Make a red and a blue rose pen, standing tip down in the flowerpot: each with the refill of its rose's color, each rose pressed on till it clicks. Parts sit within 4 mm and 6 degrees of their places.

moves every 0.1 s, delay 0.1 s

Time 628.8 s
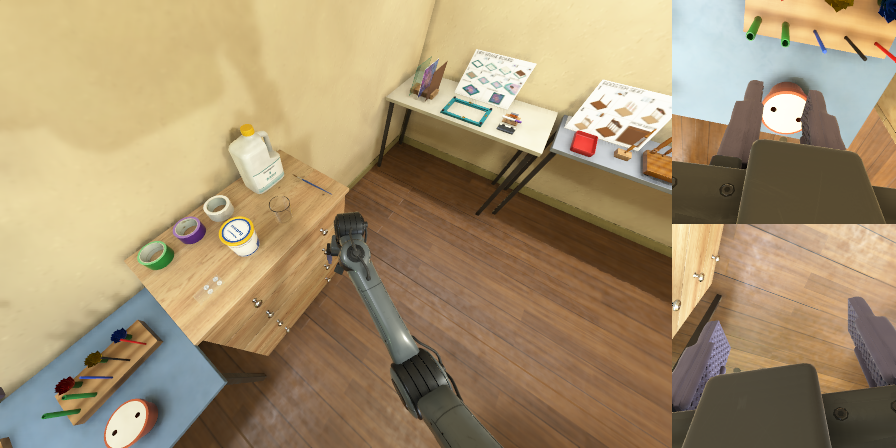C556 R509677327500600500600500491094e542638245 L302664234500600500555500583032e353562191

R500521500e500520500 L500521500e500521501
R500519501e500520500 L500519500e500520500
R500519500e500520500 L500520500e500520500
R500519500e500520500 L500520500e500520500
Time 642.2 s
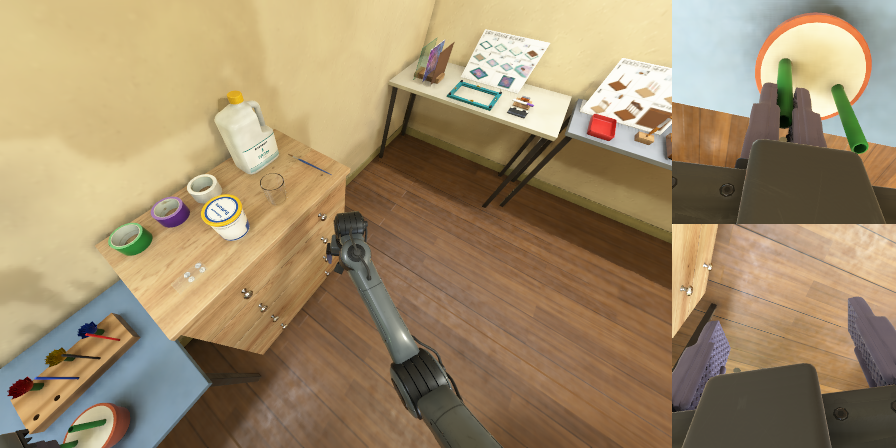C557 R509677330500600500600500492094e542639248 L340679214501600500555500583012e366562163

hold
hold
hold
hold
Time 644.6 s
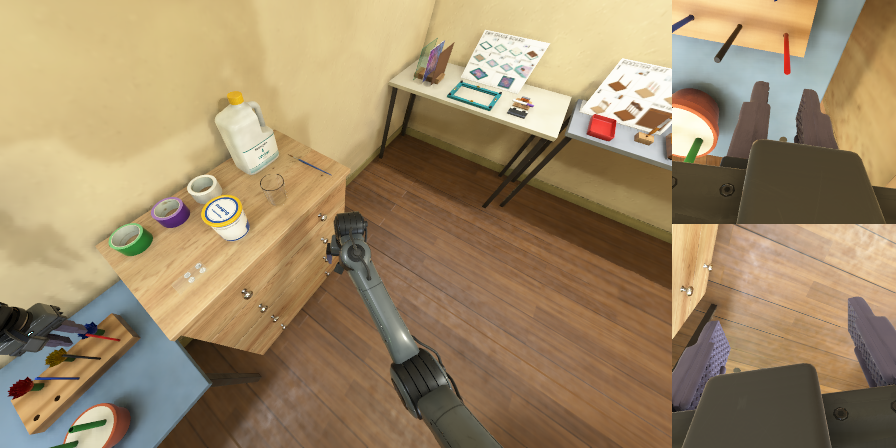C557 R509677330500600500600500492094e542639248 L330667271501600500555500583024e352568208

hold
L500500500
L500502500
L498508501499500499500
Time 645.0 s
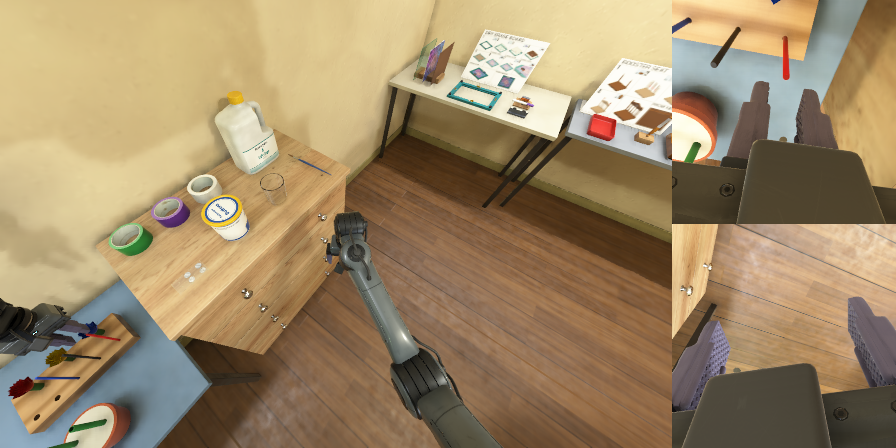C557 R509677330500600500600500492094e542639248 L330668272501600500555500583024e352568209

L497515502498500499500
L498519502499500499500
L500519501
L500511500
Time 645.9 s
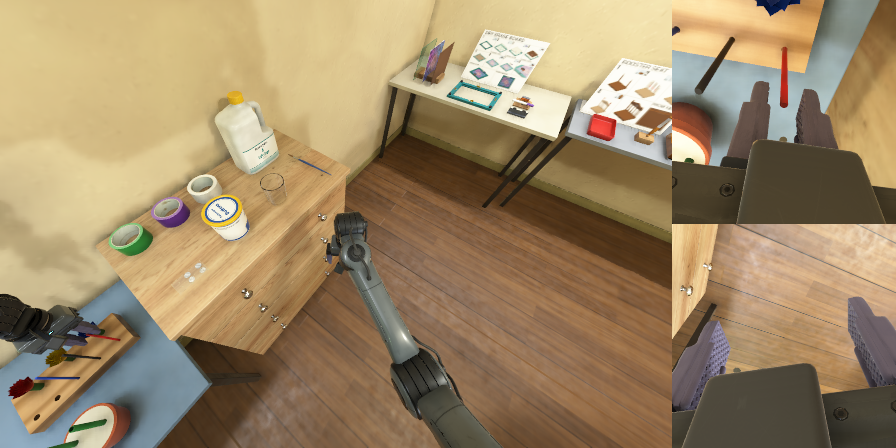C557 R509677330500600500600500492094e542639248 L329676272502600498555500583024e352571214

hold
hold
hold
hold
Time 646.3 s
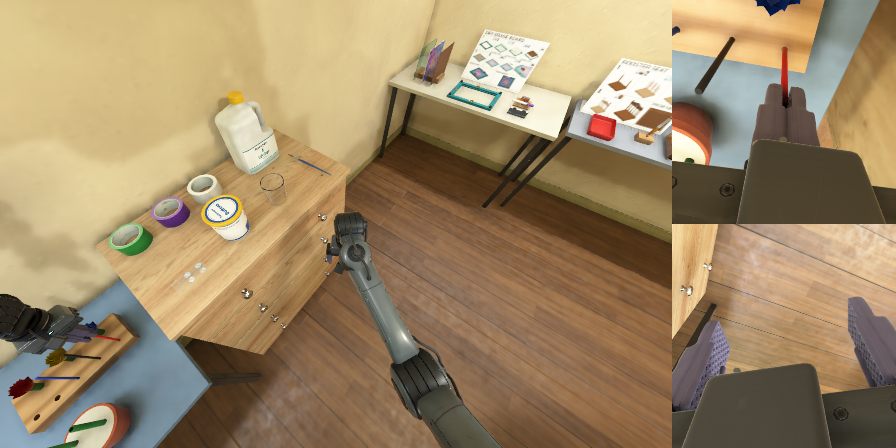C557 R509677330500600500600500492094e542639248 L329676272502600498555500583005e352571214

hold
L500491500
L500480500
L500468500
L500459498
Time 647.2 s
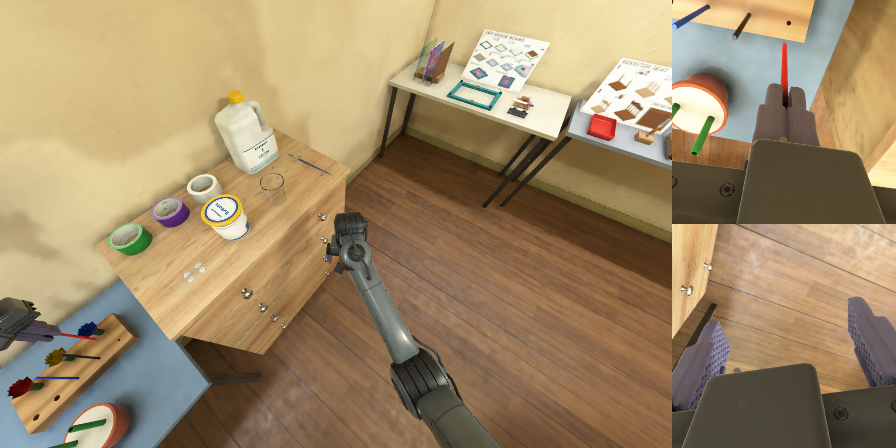C557 R509677330500600500600500492094e542639248 L330649270501600499555500583005e352564205

L514464471500500500500e511461469
L517472464e516457466
L519480460500500500500e522454464
L521489458e525461463
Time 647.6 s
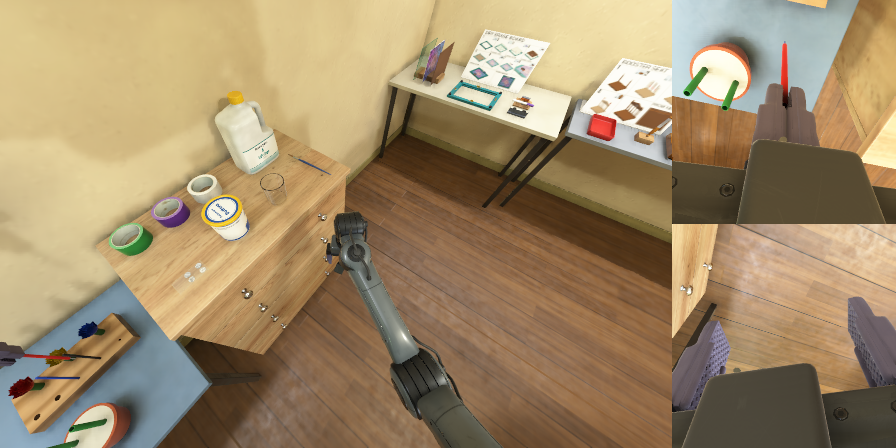C557 R509677330500600500600500492094e542639248 L336635256500600499555501583005e357549191

L522495455e525474460
L522499455
L521501456
L519503459
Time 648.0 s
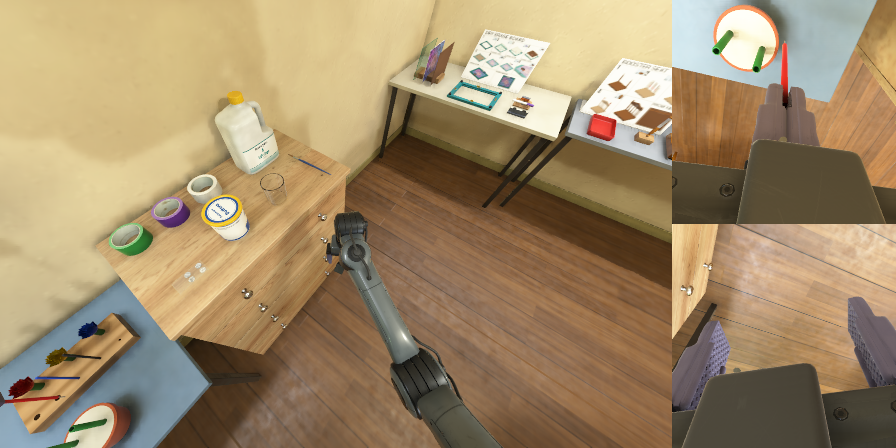C557 R509677330500600500600500492094e542639248 L346633236500600499555501583005e368536175

L515504468500500500500
L510505480
L505503490
hold
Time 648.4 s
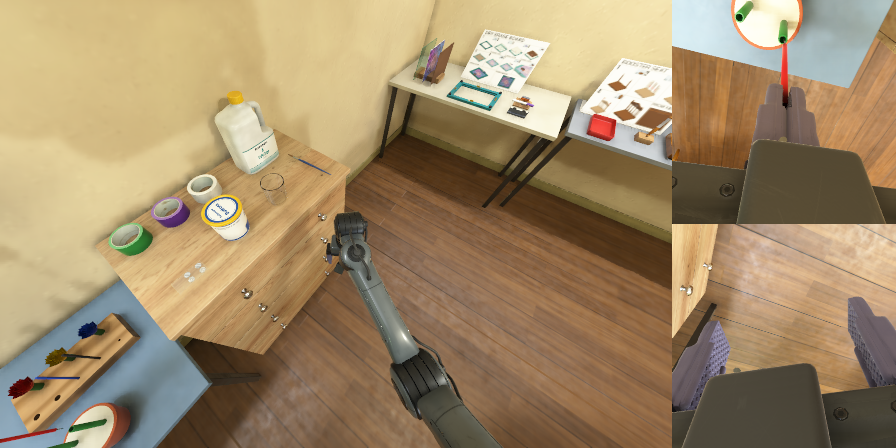C557 R509677330500600500600500492094e542639248 L352635224500600499555500583005e376534163

hold
hold
L500509500
L501517499
L501521499
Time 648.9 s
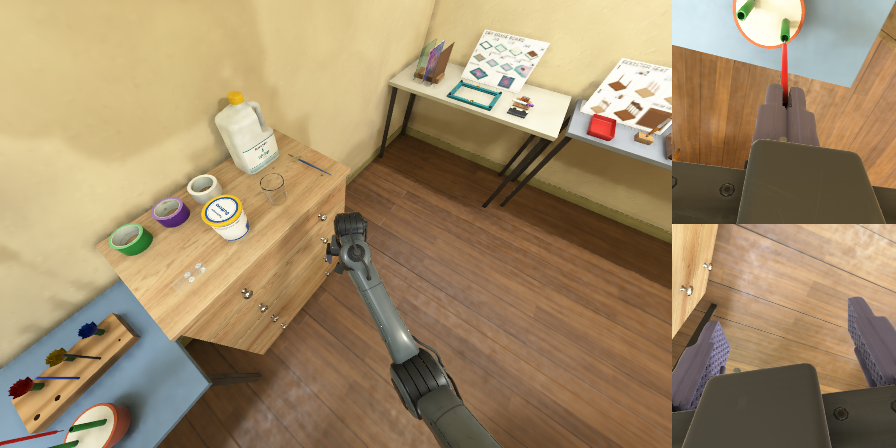C557 R509677330500600500600500492094e542639248 L352636224500600499555501583005e376535162

L500524500
L500529500
L500533500
L500538500
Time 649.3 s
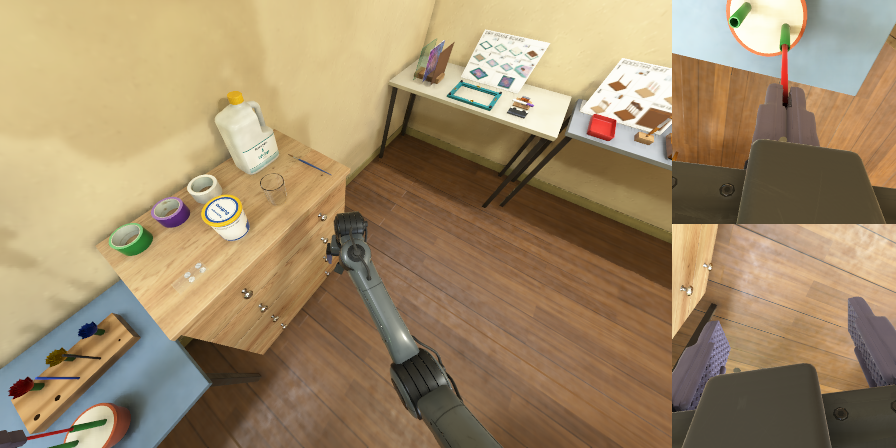C557 R509677330500600500600500492094e542639248 L352647224501600499555500583005e372539165

L500540500e486521508
L500537500
L500531500
L500523500
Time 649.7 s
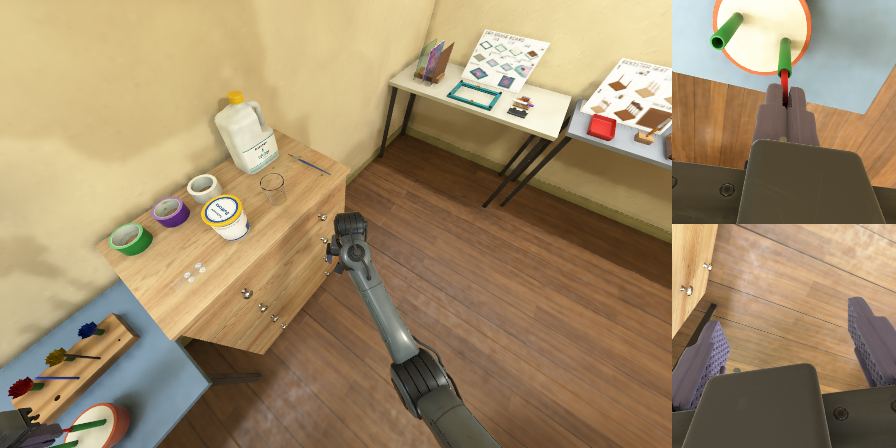C557 R509677330500600500600500492094e542639248 L352664224501600499555500583005e366547169

L500515500501500500519
L500508500
hold
hold
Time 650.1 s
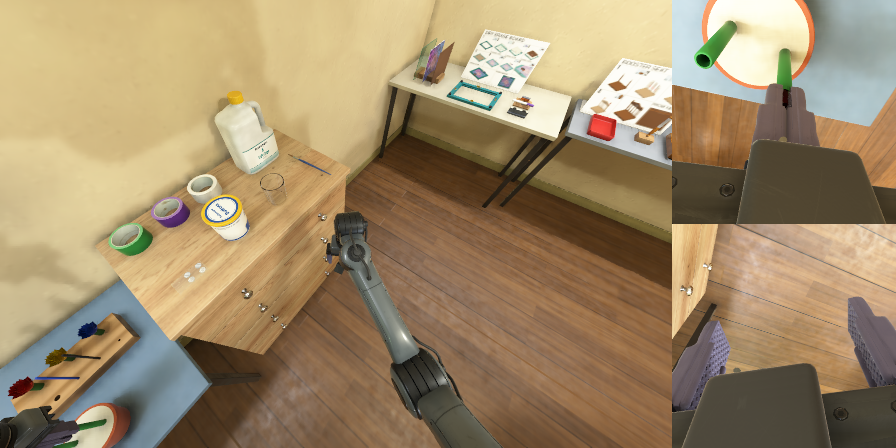C557 R509677330500600500600500492094e542639248 L352672224500600500555500583005e364550172

hold
hold
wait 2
L500491500
L497483501
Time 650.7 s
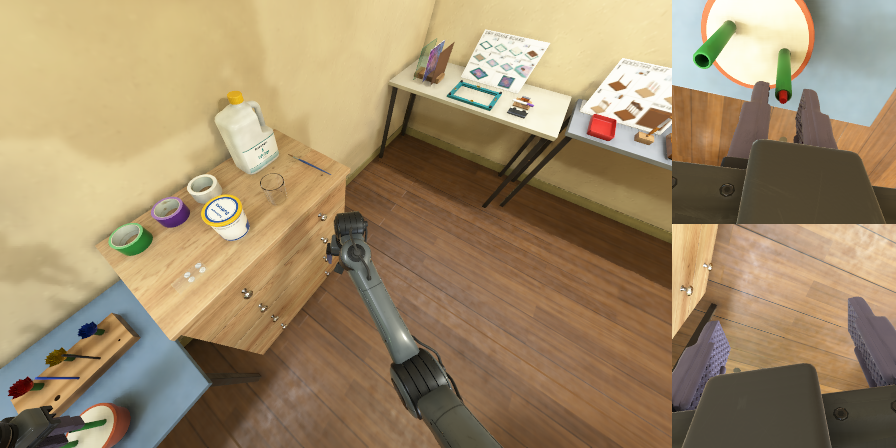C557 R509677330500600500600500492094e542639248 L352672224500600500555500583024e364550172

L483483509
L469487519
L461493524
L458498524
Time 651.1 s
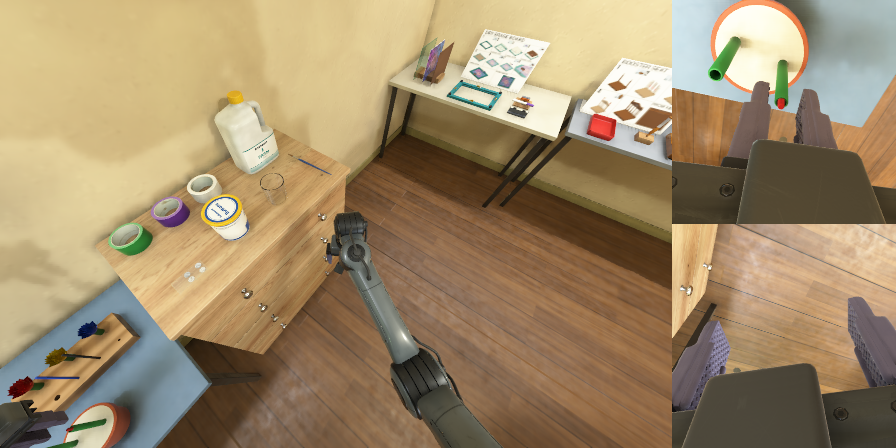C557 R509677330500600500600500492094e542639248 L345665228500600500555500583024e363548173

L457500526e485515529
L457500526
L459501525
L462503522
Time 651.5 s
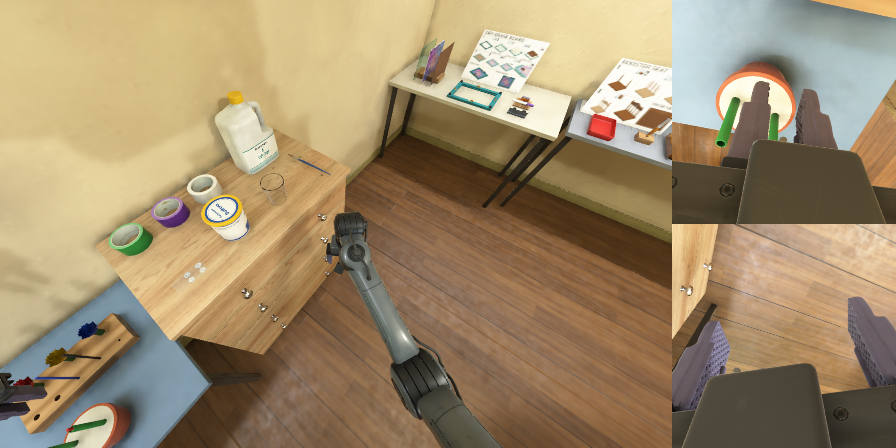C557 R509677330500600500600500492094e542639248 L326664239501600500555499583024e357554185

L471507517
L482509511
L492506505
L498502501
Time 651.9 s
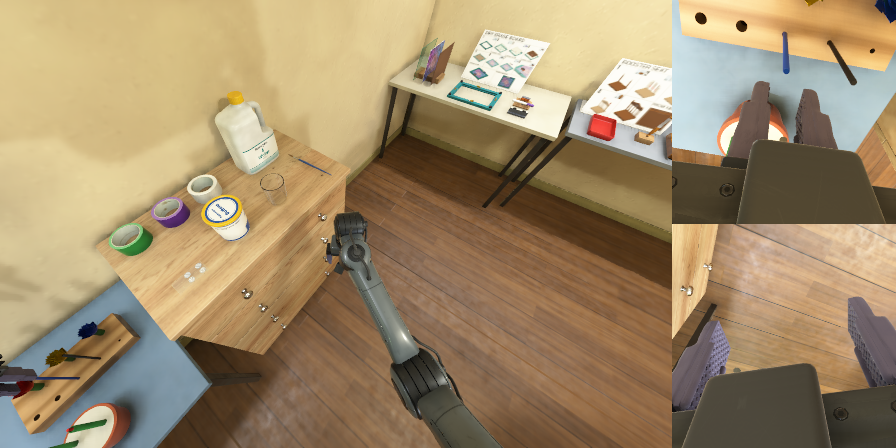C557 R509677330500600500600500492094e542639248 L313667247501600500555499583024e354559197

hold
hold
L499508501499500500500
L498516501498500499500
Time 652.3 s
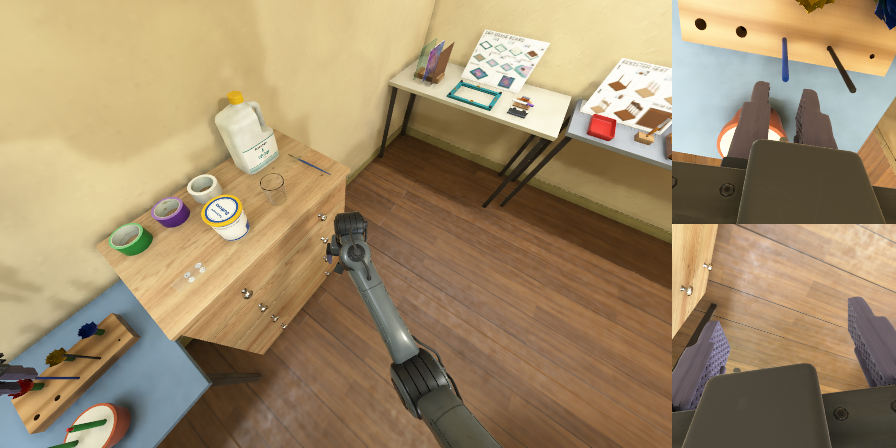C557 R509677330500600500600500492094e542639248 L313668247501600500555500583024e353560198

L500520501
L500518500
L500511500
hold
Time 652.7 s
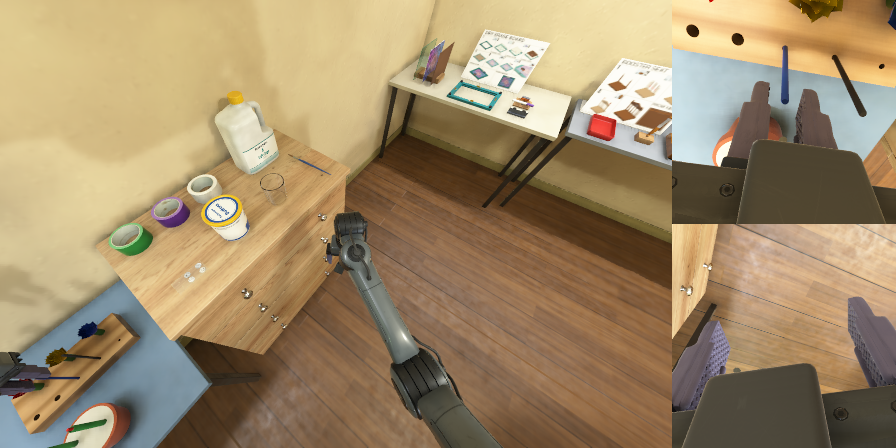C557 R509677330500600500600500492094e542639248 L312676247502600498555501583024e352563202

hold
L500500499500500500476
hold
L500500500
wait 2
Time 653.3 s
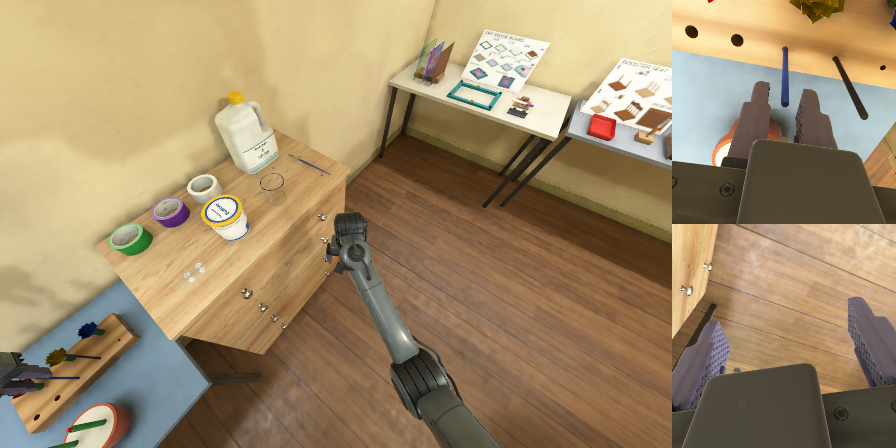C557 R509677330500600500600500492094e542639248 L312676247502600498555501583023e352563203

hold
hold
hold
L500490500
L500479500
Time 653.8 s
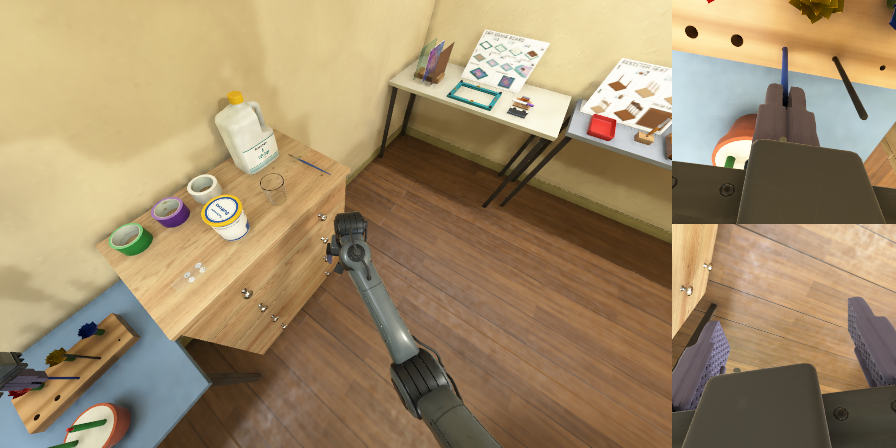C557 R509677330500600500600500492094e542639248 L312676247502600498555501583005e352563203

L500466500
L501457499
L503452496500500500500
L506451492
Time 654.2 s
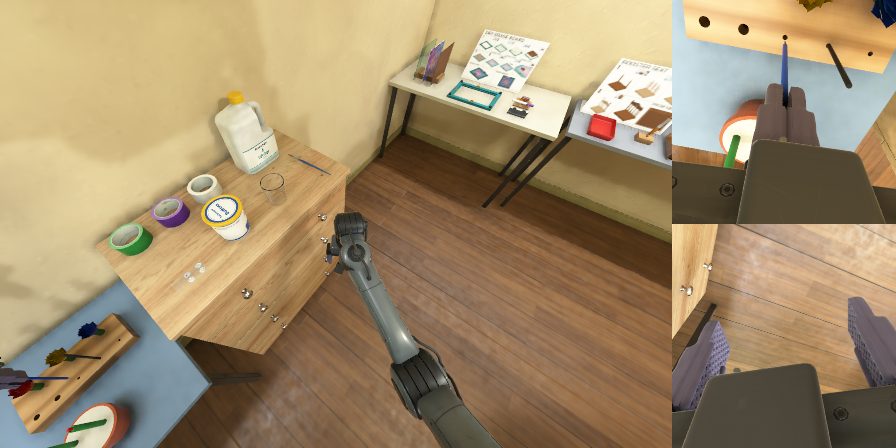C557 R509677330500600500600500492094e542639248 L313662247501600498555501583004e354558197

L510452487
L514456482e515467476
L521464475500500500500e520463472
L526472469e523471465
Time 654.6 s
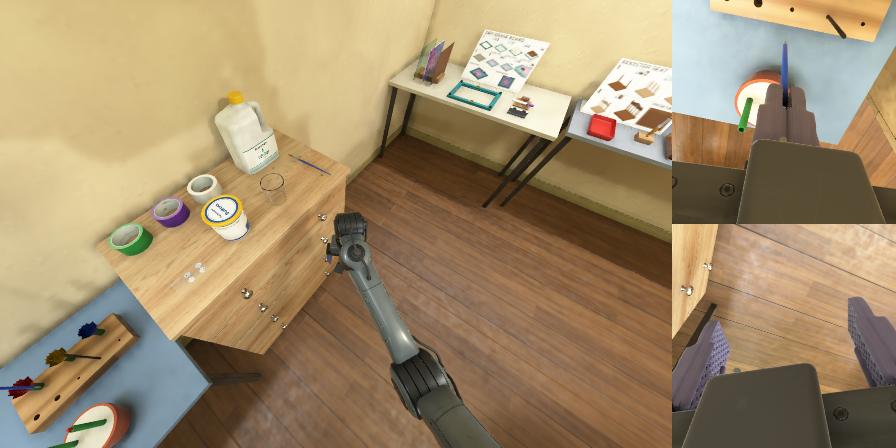C557 R509677330500600500600500492094e542639248 L317641242501600499555501583004e359547187

L530484465501500499500e524482460
L532493462
L533499462
L531502464
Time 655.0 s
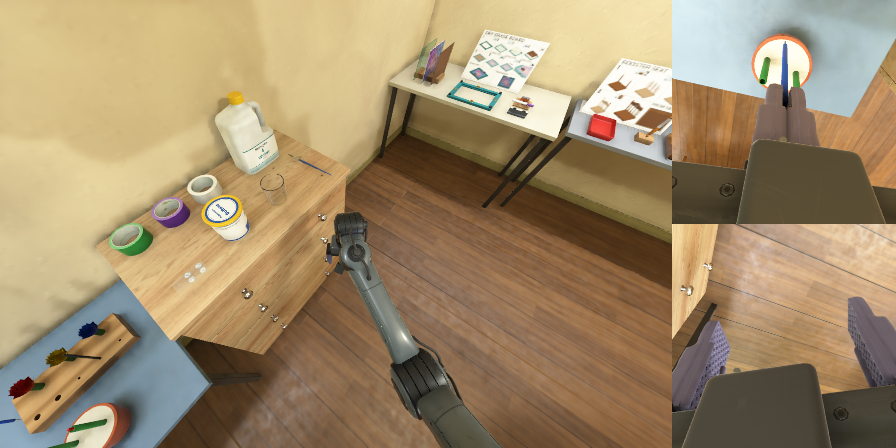C557 R509678330500600500600500492094e542639248 L329633227500600499555500583004e369537171

L523505472500500500500
L515506482
L507504491
L502501497
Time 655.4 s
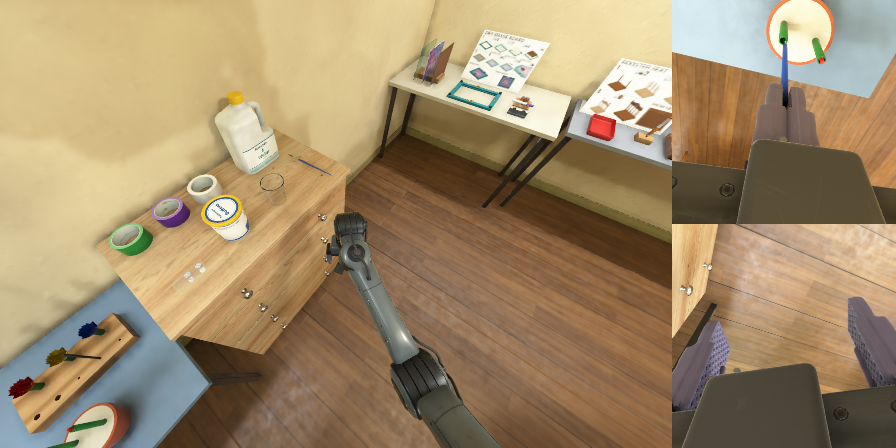C557 R509678330500600500600500492094e542639248 L340635214500600499555500583004e379536159

hold
hold
L499508501
L499517501
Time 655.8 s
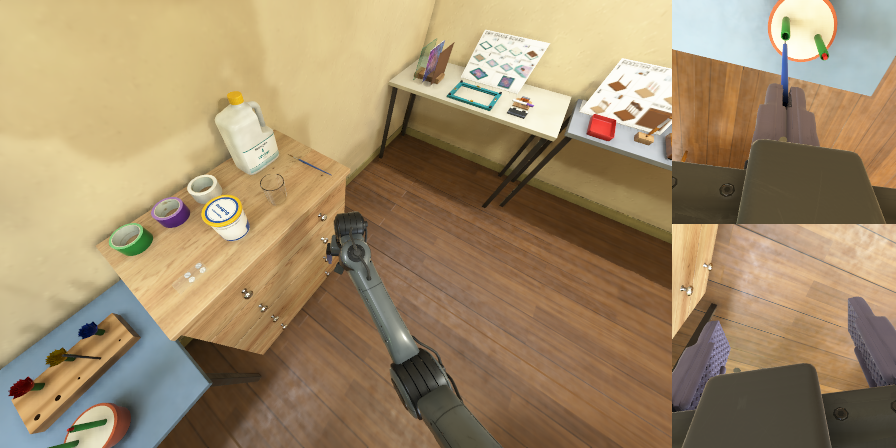C557 R509678330500600500600500492094e542639248 L340635214500600499555500583004e379536158

L500522500
L500524500
L500528500
L500533500
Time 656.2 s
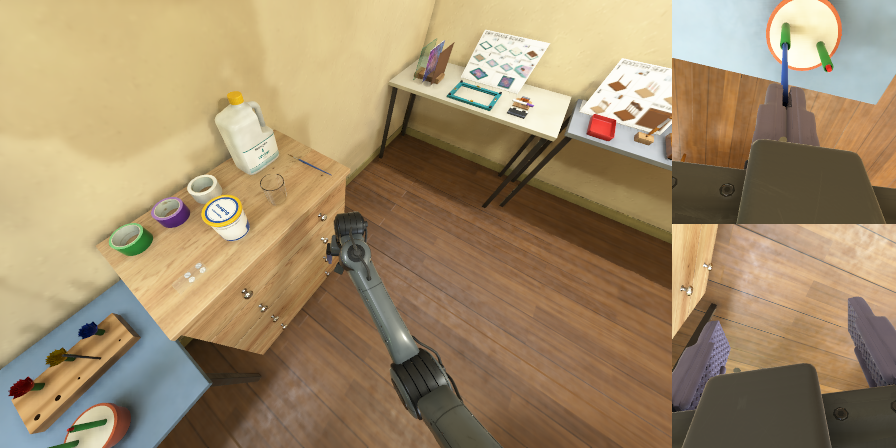C557 R509678330500600500600500492094e542639248 L340646214501600499555500583004e376540160

L500538500
L500541500e488522504
L501537499
L501531499
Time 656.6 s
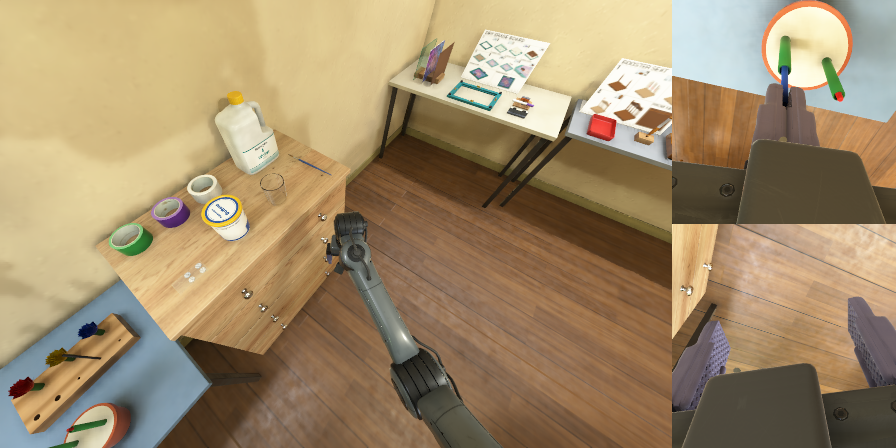C557 R509678330500600500600500492094e542639248 L340663214501600499555500583004e370548162

L500523500
L500515500500500500519
L500507500
hold
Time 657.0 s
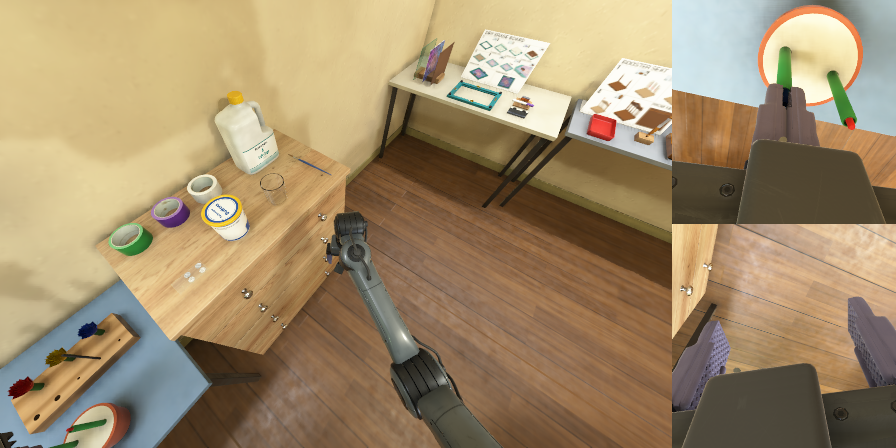C557 R509677330500600500600500492094e542639248 L341672214501600499555500583004e367553165

hold
hold
L500500500
hold
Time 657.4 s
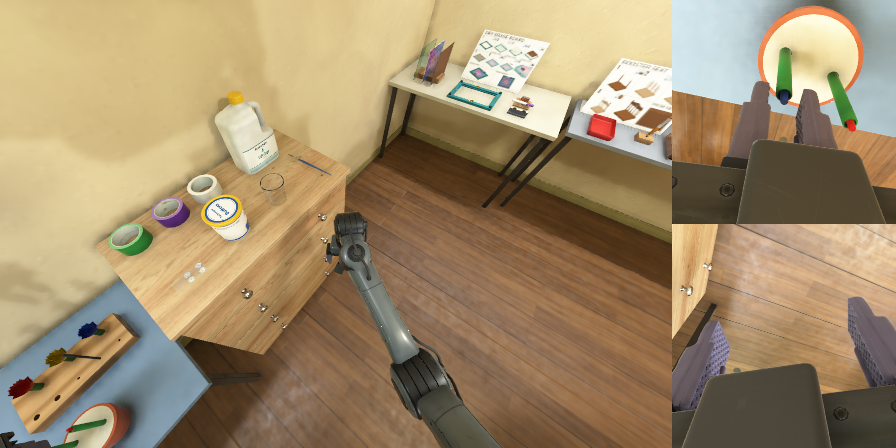C557 R509677330500600500600500492094e542639248 L340672214500600499555500583023e367553165

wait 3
L500490500
L497481501500500500540
L485480508500500500540
L471483516500500500540
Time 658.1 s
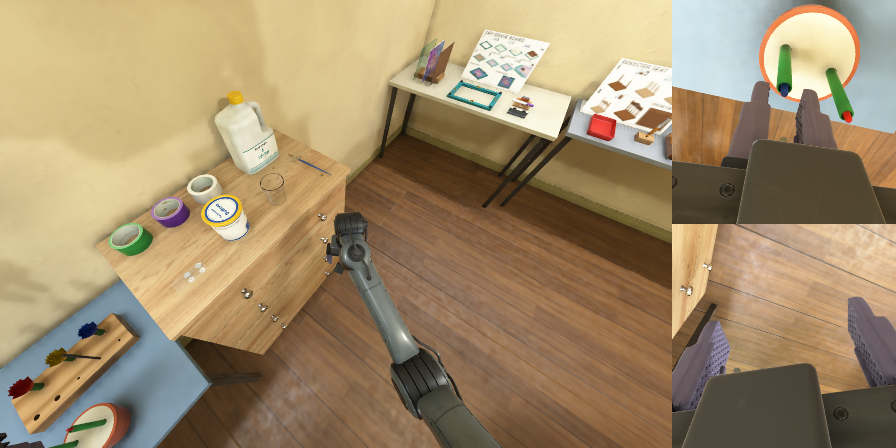C557 R509677330500600500600500492094e542639248 L340667214500600499555500583024e368551164

L461490522500500500540
L456497525500500500540
L455500525500500500527
L454500525
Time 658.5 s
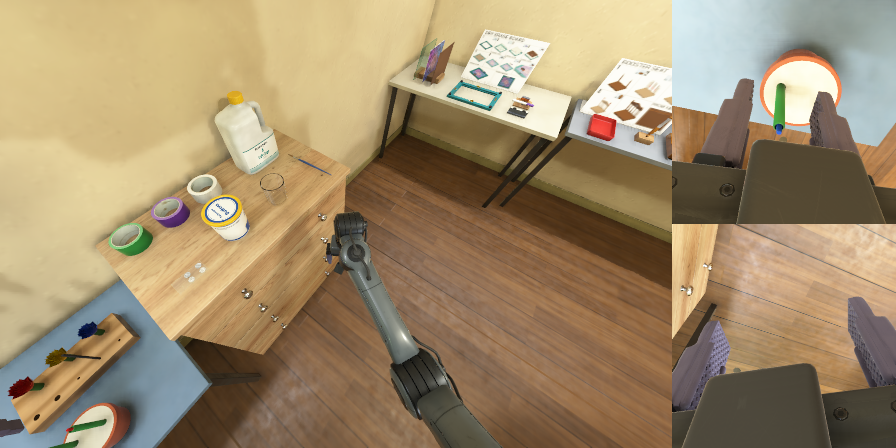C557 R509677330500600500600500492094e542639248 L324663222501600500555500583053e362552174

L454500525
L455501525
L455503525
L457509524
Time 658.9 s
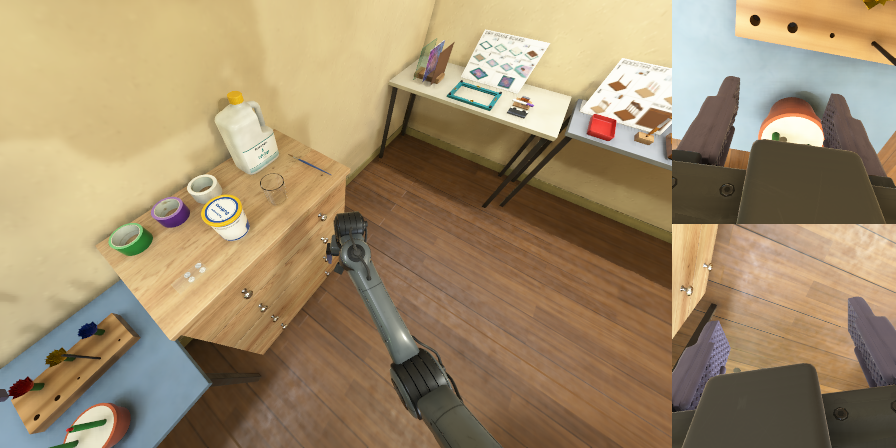C557 R509677330500600500600500492094e542639248 L304663233501600500555500583066e355558192

L467524518
L480536511
L490535504
L496525501
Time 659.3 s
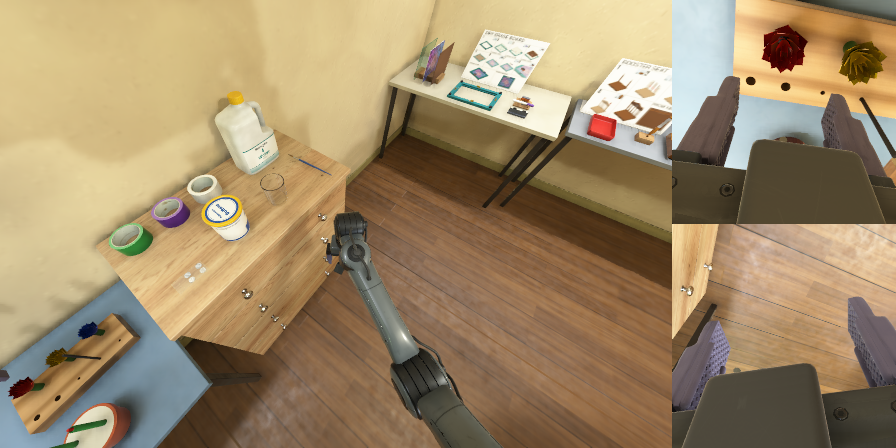C557 R509677330500600500600500492094e542639248 L290672241501600500555499583066e352571213

L498513499
hold
hold
hold
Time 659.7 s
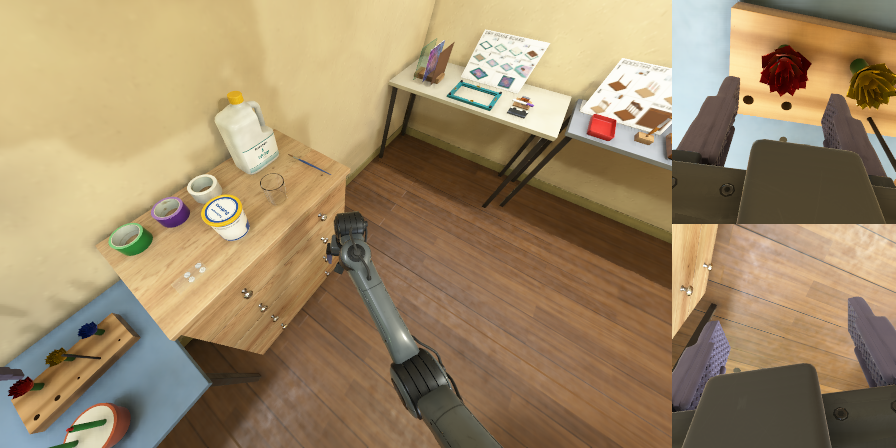C557 R509677330500600500600500492094e542639248 L288679242501600500555500583066e352574217

L500509500
L499519500
L500525501
L500527500
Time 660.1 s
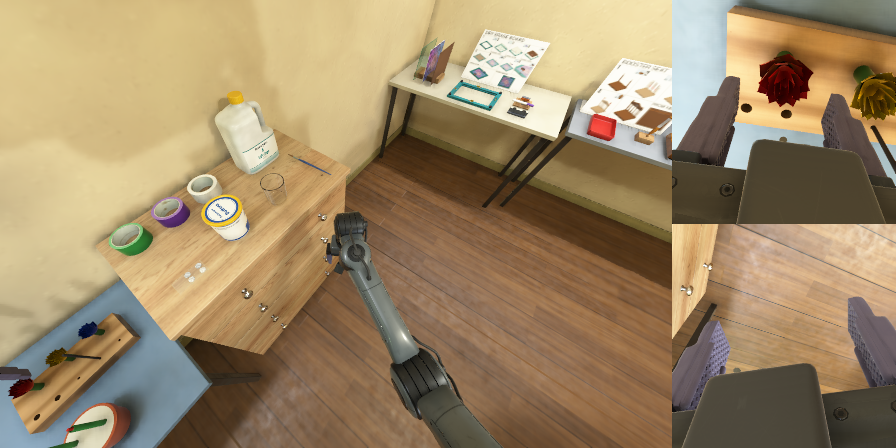C557 R509677330500600500600500492094e542639248 L288685242501600500555500583066e352576218

L500525500
L500520500
L500512500
hold
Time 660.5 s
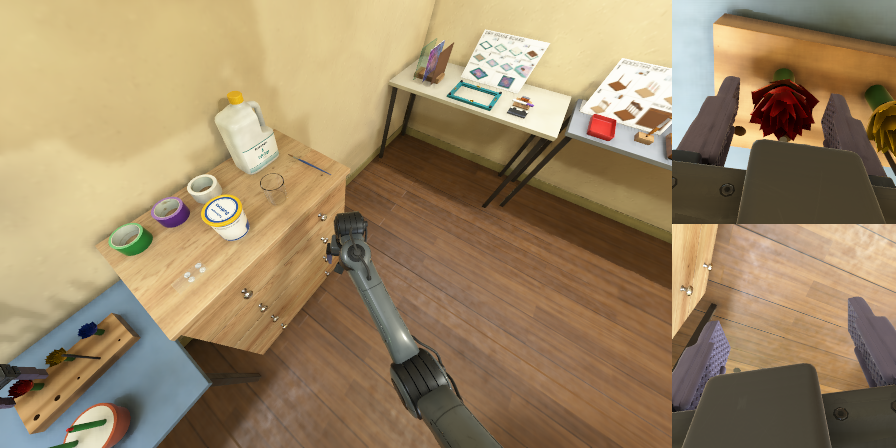C557 R509677330500600500600500492094e542639248 L289695242501600499555500583066e354583223

hold
L499499501500500500460
L500500501500500500460
L500500500500500500460
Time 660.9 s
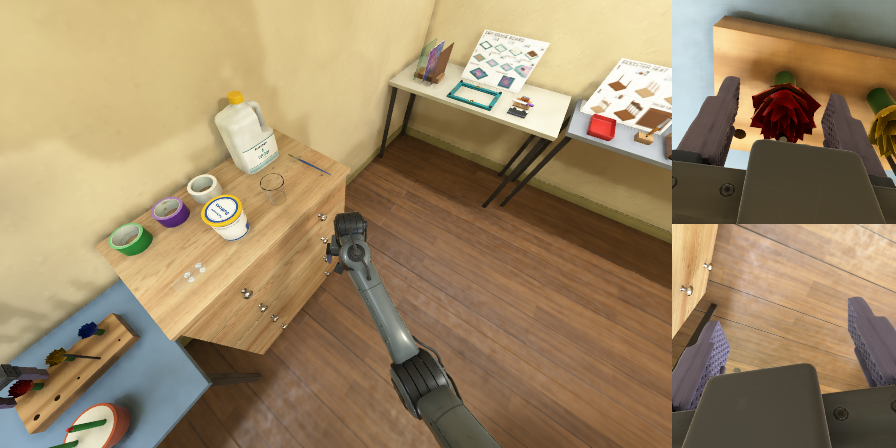C557 R509677330500600500600500492094e542639248 L288695242501600499555500583066e354583223

L500500499500500500460
L500500500500500500460
L500500500500500500490
L500500500500500500490
L500500500500500500490
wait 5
L500490500
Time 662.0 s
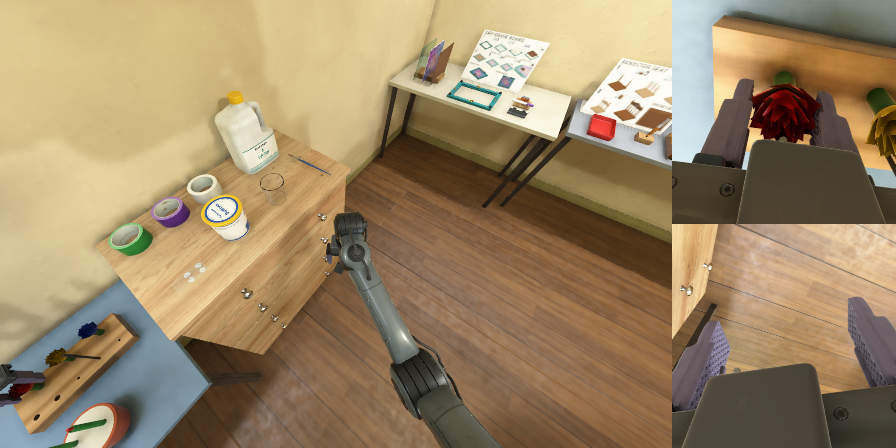C557 R509677330500600500600500492094e542639248 L288695242501600500555500583046e354583223

L500478500
L502464499
L507455498
L513452496
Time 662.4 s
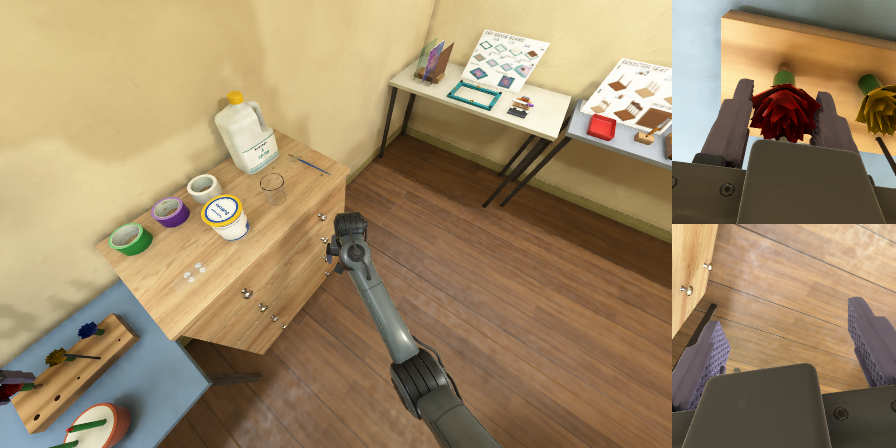C557 R509677330500600500600500492094e542639248 L289686242500600500555500583046e352577219

L521453494e500471459
L530458491
L537466489
L543474487
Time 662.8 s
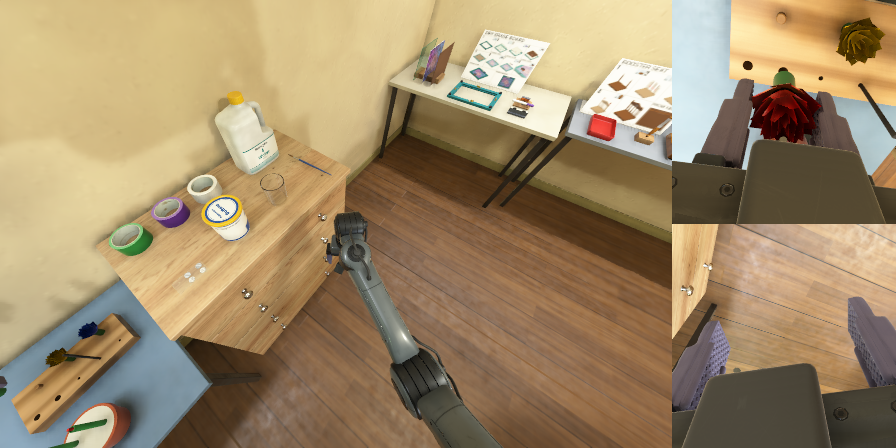C557 R509677330500600500600500492094e542639248 L298666239500600500555500583046e353563200

L548482486
L551490486
L552495485
L552499485
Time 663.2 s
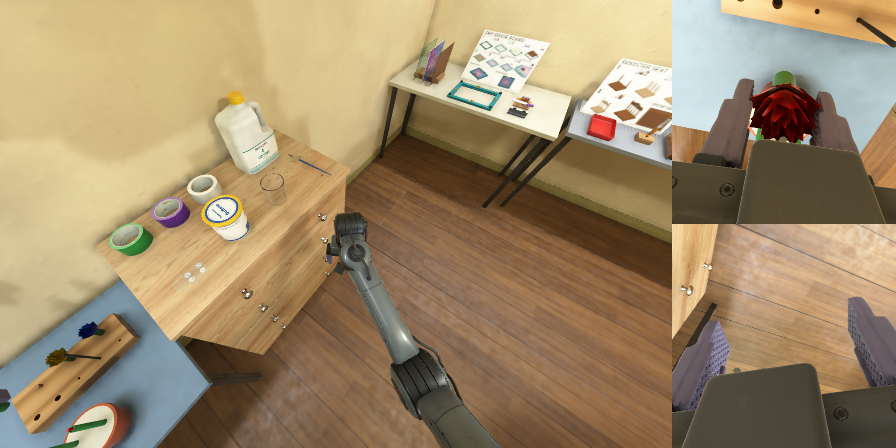C557 R509678330500600500600500492094e542639248 L318657234500600499555501583046e358555182

L552501485
L551502486e515497472
L548502486
L537504489
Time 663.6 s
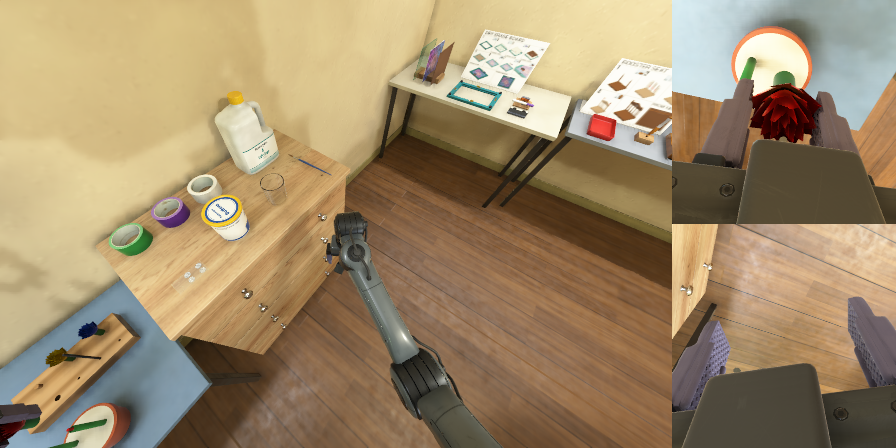C557 R509677330500600500600500492094e542639248 L340657227500600500555500583046e365551168

L524505493
L512503497
L504501499
hold
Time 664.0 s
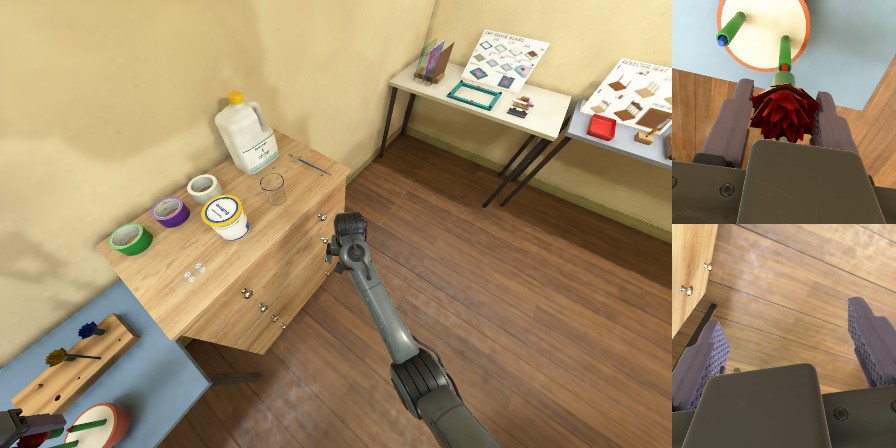C557 R509677330500600500600500492094e542639248 L352659224500600500555500583046e368551163

hold
L500506500
L500513500
L500514500
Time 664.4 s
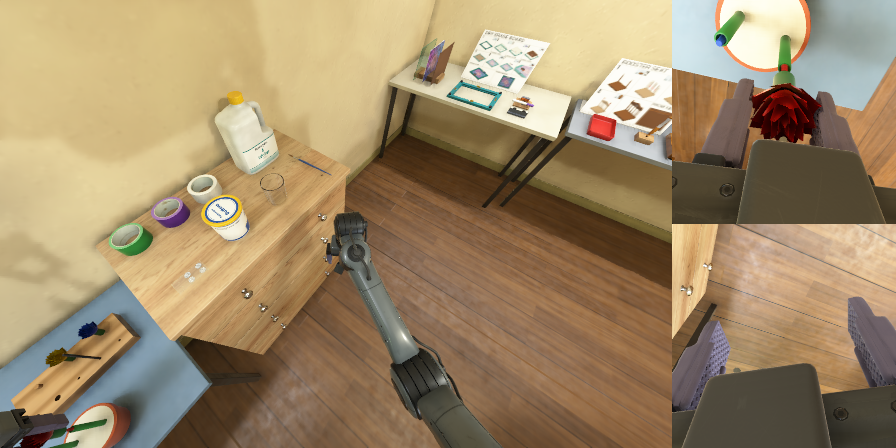C557 R509677330500600500600500492094e542639248 L352661224501600499555500583046e368551164

L500512500
L500512500
L500512500
L500512500
